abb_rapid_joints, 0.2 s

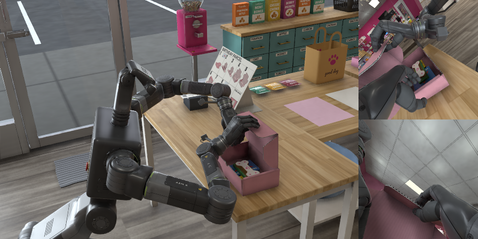R joints 90 24 -88 113 -44 -79 94, 605 19 993, 97 19 -13, 13 3 99, 0, tips 16 40 124, 22 52 124, 5 52 126, -12 52 121, -27 54 109. L joints 110 51 -87 96 119 -61 -39, 539 137 861, 2 -10 -99, -19 98 -11, 47, tips 15 -16 124, 21 -78 126, 4 -78 125, -12 -78 122, -28 -80 109. Torso joints 128. Base. Camera 152 -1347 1738, 10 89 -45, 99 -14 -5
T_ROB_R: MoveAbsJ [89.7,23.8,-87.8,113.5,-44.1,-78.9,94.1], vmax, fine, tool0;
T_ROB_R: g_MoveTo 0.0;
T_ROB_R: Set_thumb [16.2,39.9,124.4];
T_ROB_R: Set_index [22.0,52.1,124.3];
T_ROB_R: Set_middle [5.3,52.3,125.6];
T_ROB_R: Set_ring [-12.2,51.8,121.4];
T_ROB_R: Set_little [-27.3,53.7,108.9];
T_ROB_L: MoveAbsJ [109.7,50.7,-87.3,96.3,119.1,-60.5,-38.7], vmax, fine, tool0;
T_ROB_L: g_MoveTo 46.8;
T_ROB_L: Set_thumb [15.0,-16.1,124.1];
T_ROB_L: Set_index [20.7,-77.7,125.6];
T_ROB_L: Set_middle [4.5,-78.1,124.9];
T_ROB_L: Set_ring [-12.3,-78.1,122.1];
T_ROB_L: Set_little [-27.6,-80.1,109.1];
Set_torso [127.8];
Set_base [0.0,0.0,0.0];

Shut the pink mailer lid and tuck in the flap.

T_ROB_R: MoveAbsJ [89.3,23.6,-87.9,113.1,-43.5,-78.8,94.3], vmax, fine, tool0;
T_ROB_R: Set_thumb [19.1,72.0,108.3];
T_ROB_R: Set_index [19.6,38.2,117.6];
T_ROB_R: Set_middle [4.9,37.3,117.6];
T_ROB_R: Set_ring [-11.4,46.1,119.0];
T_ROB_R: Set_little [-27.2,53.7,109.0];
T_ROB_L: MoveAbsJ [109.6,55.9,-86.2,96.5,123.3,-62.0,-43.4], vmax, fine, tool0;
T_ROB_L: g_MoveTo 46.6;
T_ROB_L: Set_thumb [15.1,-15.5,124.1];
T_ROB_L: Set_index [20.6,-78.1,125.6];
T_ROB_L: Set_middle [4.5,-78.0,125.0];
T_ROB_L: Set_little [-27.7,-80.3,109.1];
Set_base [0.1,0.0,0.0];
